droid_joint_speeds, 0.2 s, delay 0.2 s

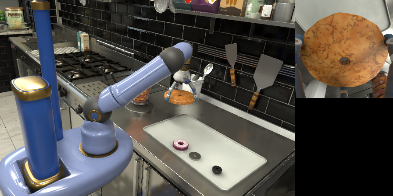R joints 41 51 77 86 -50 82 -80, 558 26 182, 0 -1 -100, -46 89 0, 142, tips 0 -86 144, 75 43 143, -75 43 144. Torso joints 590. Base. Camera -312 -729 673, 59 69 -41, 78 -63 6

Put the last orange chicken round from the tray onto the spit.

[-0.46, -0.02, 0.16, -0.30, 0.00, 0.33, -0.03, 0.00, 0.000, 0.000, 0.000, 0.000, 0.000, 0.000, 0.000, 0.000, 0.000, 0.004, 0.000, 0.000, 0.00]
